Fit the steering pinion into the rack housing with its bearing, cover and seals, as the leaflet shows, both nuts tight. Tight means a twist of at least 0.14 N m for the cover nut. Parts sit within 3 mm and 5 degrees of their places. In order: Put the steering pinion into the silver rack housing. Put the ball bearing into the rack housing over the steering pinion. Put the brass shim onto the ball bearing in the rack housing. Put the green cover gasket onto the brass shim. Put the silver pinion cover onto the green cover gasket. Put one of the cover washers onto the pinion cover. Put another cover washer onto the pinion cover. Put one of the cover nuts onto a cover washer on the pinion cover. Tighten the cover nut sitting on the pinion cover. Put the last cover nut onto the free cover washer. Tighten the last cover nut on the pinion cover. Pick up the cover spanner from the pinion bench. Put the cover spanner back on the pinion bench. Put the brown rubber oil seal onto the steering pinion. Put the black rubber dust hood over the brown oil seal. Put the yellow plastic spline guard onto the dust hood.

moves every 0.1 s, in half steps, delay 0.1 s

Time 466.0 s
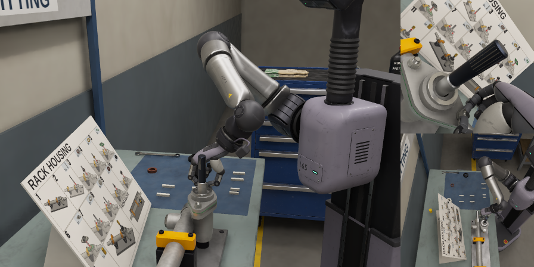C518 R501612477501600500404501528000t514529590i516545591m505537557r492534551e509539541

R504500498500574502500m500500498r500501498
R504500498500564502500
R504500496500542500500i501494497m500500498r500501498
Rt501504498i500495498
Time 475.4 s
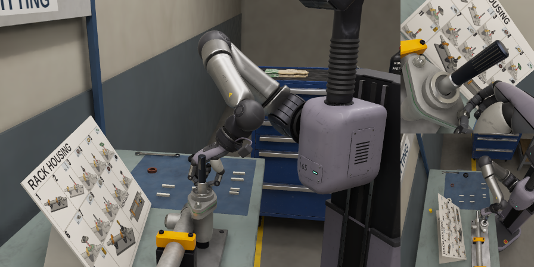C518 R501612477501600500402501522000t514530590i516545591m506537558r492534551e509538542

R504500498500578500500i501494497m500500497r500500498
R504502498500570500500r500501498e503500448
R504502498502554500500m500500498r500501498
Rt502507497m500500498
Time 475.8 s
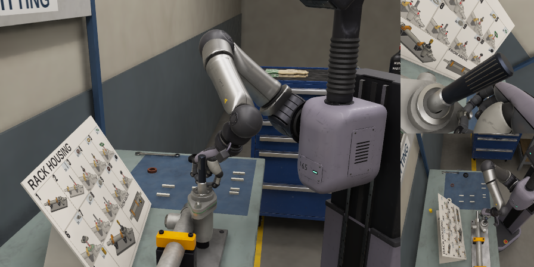C518 R501611477501600500424501565000t514530590i516546591m506537555r492535549e510537531

R502502498500510500500t502505498i501495498m500500499
Rt501499499i500502499m499499503r500499503
Rt500493500i499510500m499500505r500500506
Rt499490502i498513500m500500505r500500506
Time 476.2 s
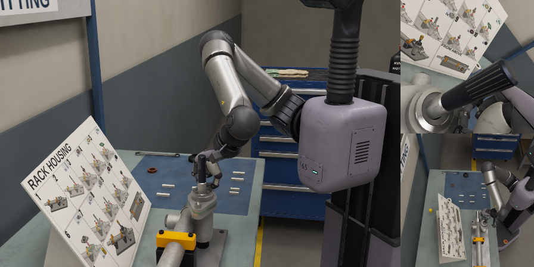C518 R501612477501600500430501571001t514529589i516547591m505537555r492534549e510537528

Rm500500505r500500505
Rt500496500m500500504
Rt500499500
hold
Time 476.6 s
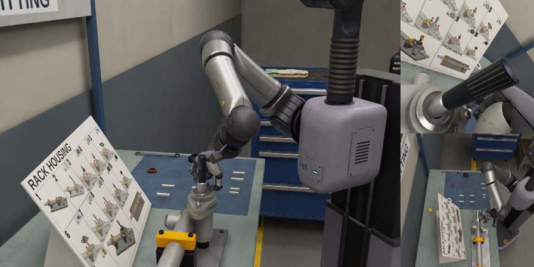C518 R501612477501600500429501571015t514520591i514559591m505537561r492534555e510537528

R500500500500486500500
R500498500500458500500e497502528
R500498502500430500500
R500498502500410500500e494508568
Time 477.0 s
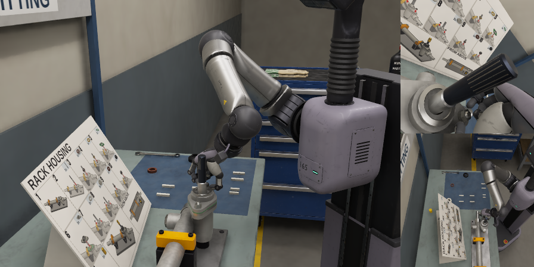C518 R501612477501600500419501559015t514520591i514559591m505537562r492534556e510537530

R500498500500398500500
R500498498500394502500
R500500498500398502500e493534598
R500500498500408500500
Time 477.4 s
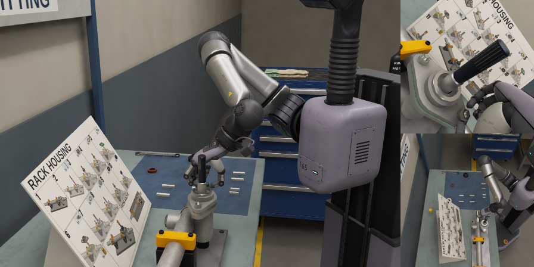C518 R501612477501600501400501500015t514520591i514559591m505537562r492534556e509539544

R500500498500430500500
hold
R502500496500486500500
hold
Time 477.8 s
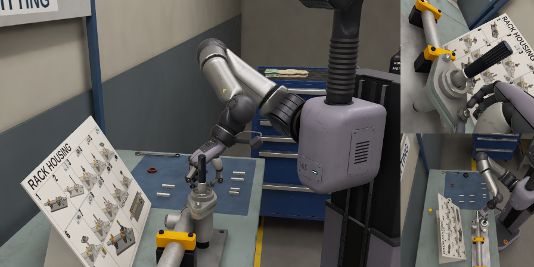C518 R501612477500600501407500462015t514520591i514559591m505537562r492534556e508545558

hold
hold
Rt501505500i501496501
hold
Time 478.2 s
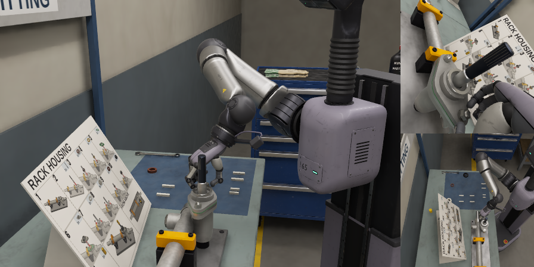C518 R502612477500600501408501461015t514520591i514559591m505537562r492534556e508545558

Ri501495500
Rt500502500i500495500
Ri500495500
Rt500501500i500495500
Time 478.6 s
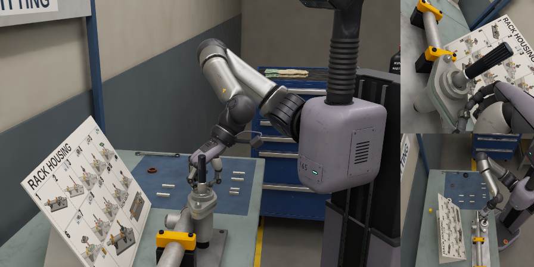C518 R502612477500600501408501462007t515525591i515553592m505537562r492534556e508545558

Rt500502500i500495500
Rt500503500i500495500
Rt500503500i501495500
Rt500500499i500499499
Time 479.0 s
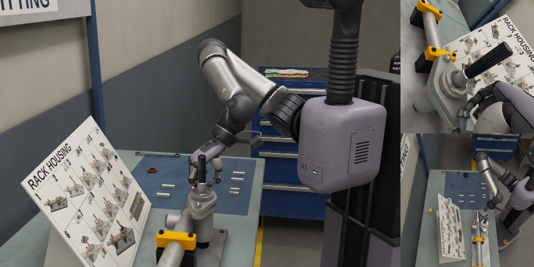C518 R501612477500600501408501462004t515526591i515549592m505537562r492534556e508545558

Rt500503498i501496498m500499499r500500499
Rt501506497i501493497m500500497r500500497
Rt501508497i502492496m500500497
Ri501493497
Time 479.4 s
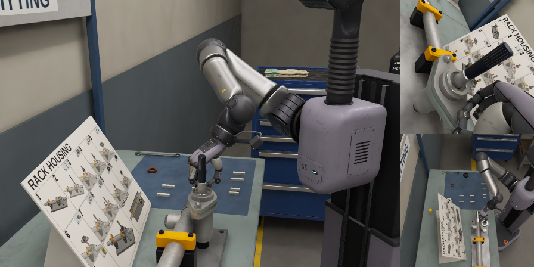C518 R501612476500600501408501462001t515528589i516546591m506537561r492534554e508545558

Rm500500497r500500498
Rr500500498
R502502500500512500500m500500497r500500498
R504502500500532500500i501494497r500500498
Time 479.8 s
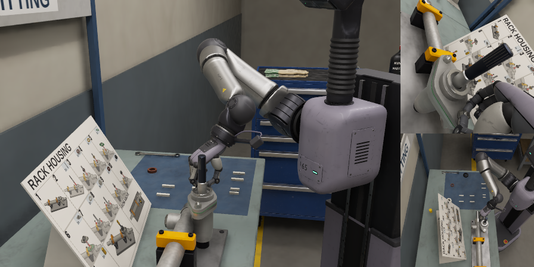C518 R501612476500600501407501462000t515529589i516546591m506538558r492534551e508545558

R504502500500554500500m500500498r500500498e499476444
R504502498500568500500t500501501i500499500m500499505r500500505
R506502501500578500500t500503500i500497499m500499504r500500504
R506502501502584500500t501506498i501494497m500499500r500501501e504478416
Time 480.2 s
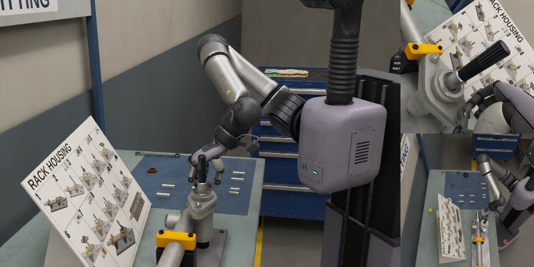C518 R501612477501600500400501495001t515529590i516546591m506537559r492534552e509541550

R504502500502588502500r500500498
R506502501502586500500r500500498
R504500500500580500500m500500497r500500498e504496438
R504500498500570500500r500500498
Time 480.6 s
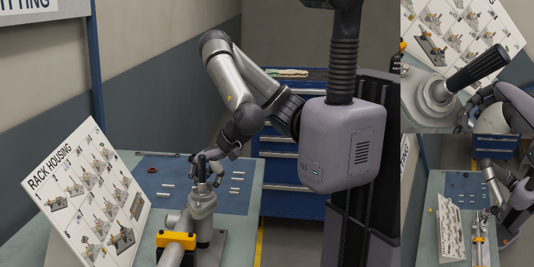C518 R501612477501600500412501547000t515530589i516546591m506537558r492534552e510537536

R502502498500552502500m500500497r500500498
R502502498500530502500r500500498
Rt500503499i500497499m500500499r500500499
Rt500500501i500502500m500500503r500500502
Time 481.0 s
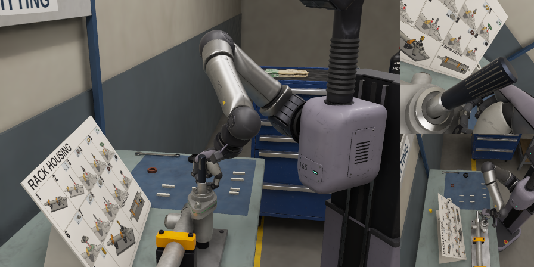C518 R501612477500600500429500571000t515530589i516546591m506537555r492534549e510537529

Rt500495501i499506500m500500504r500500503
Rt500491501i499511500m500500505r500500504
Rt499491500i498510500m500500504r500500504
Rt500495500
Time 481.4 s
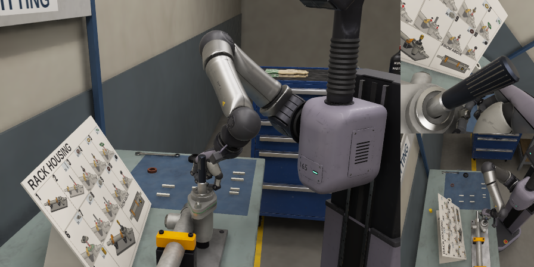C518 R502612477501600500429500571009t515523590i515554591m506537559r492534552e510537528

Rm499500502
Rr500500501
R500498500500484500500e495504512
R500498500500458500500t499500500m500500501
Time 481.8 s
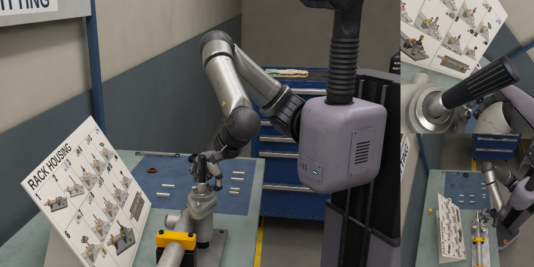C518 R501612477500600500429500570015t515520590i514559591m505537562r492534555e510537528

R500498500500430498500
R500498500500410500500e494508570
R500498502500398500500
R500498500500394500500
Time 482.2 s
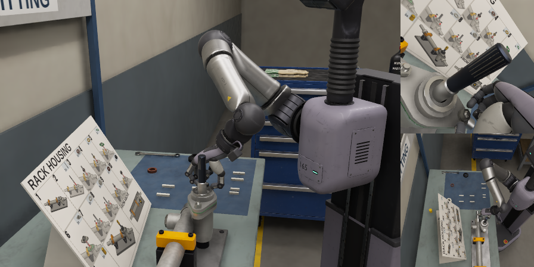C518 R501612477501600500405501533015t514520590i514559591m505537562r492534555e509538536

R500498500500398500500e493534600
R500500498500408502500
R500500498500432502500
R500500498500462502500
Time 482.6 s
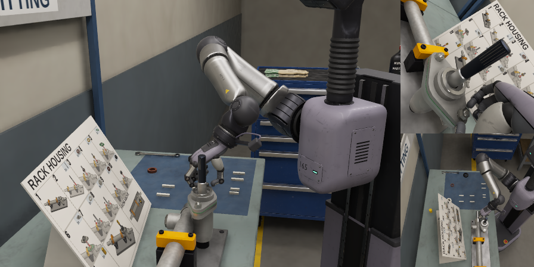C518 R502612477500600501404501472015t514520590i514559591m505537562r492534555e508543553

hold
hold
hold
hold
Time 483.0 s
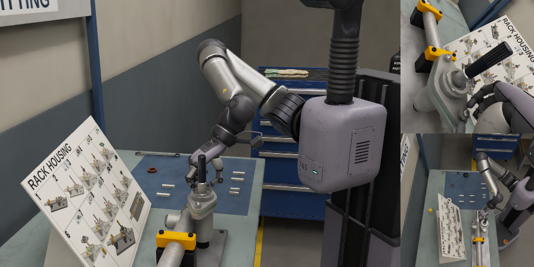C518 R501612477500600501408500462015t514520590i514559591m505537562r492534555e508545558

Rt501504500i501496500
hold
Rt501504500i501496500
Ri500496500
Rt500502500i500496500
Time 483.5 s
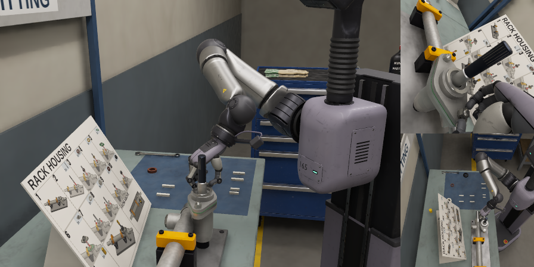C518 R501612477500600501408500462009t515524590i515555591m505537562r492534555e508545558

Rt500502500i500496500
Rt500502500i500496500
Rt500503500i501496500
Ri501496500
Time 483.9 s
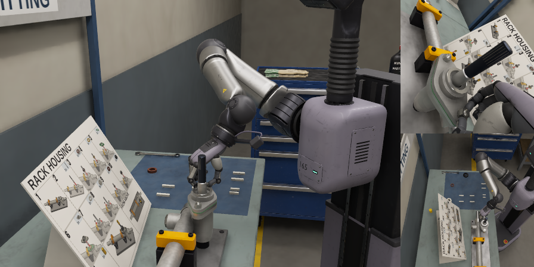C518 R501612477500600501408500462004t515526590i515551591m505537562r492534555e508545558

Rt500500499i500499500
Rt500503498i500496498m500500498r500500499
Rt501506498i501494497m500500497r500500497
Rt500506498i501494497
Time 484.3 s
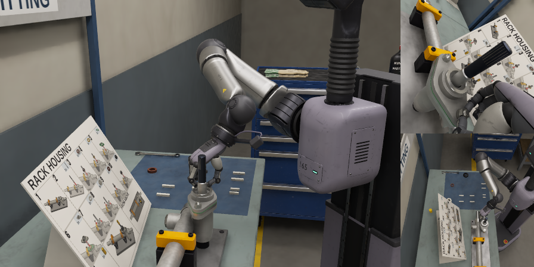C518 R501612477500600500408500462003t515527589i515549591m505537562r492534555e508545558

Ri501495498m500500497
R502500498500502500500t500505498m500500497r500500498
R502500498500520500500i501495499r500500498
R502500498500542500500m500500497r500500498
